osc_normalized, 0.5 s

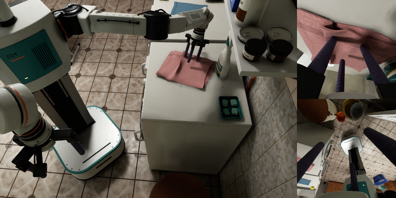R 591 -97 1212, 0 -1 -100, 41 -91 0, 116. L 357 738 880, 9 -37 -93, 56 79 -26, 71. Camera 951 -16 1789, -48 33 -81, 64 77 -5

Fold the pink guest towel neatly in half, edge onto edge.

[0.000, 0.000, 0.000, 0.000, 0.000, 0.000, -1.00, -0.006, 0.002, 0.165, 0.071, -0.070, -0.028, -0.16]
